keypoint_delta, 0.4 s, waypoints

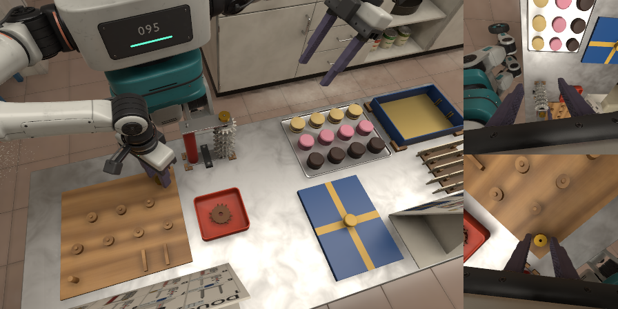R -174 661 323, 0 100 0, -82 0 58, 40. L 207 460 509, -37 91 -20, 48 0 -88, 72. Base. Camera 1573, 2 86 51, 100 -2 0

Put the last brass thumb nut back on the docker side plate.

R500509500500500500500500500 L500500500 B500500500
